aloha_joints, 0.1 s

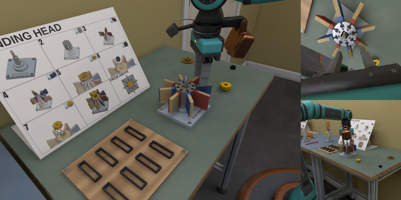R joints -42 -14 113 0 81 153, 393 303 114, 0 0 -100, 94 -35 0, 48. Camera -6 640 408, 74 -33 -59, -43 -90 -4
[-0.739, -0.246, 1.970, 0.002, 1.417, 2.670, 0.43]

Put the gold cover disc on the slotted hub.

[-0.637, -0.215, 1.927, 0.002, 1.429, 2.568, 0.43]
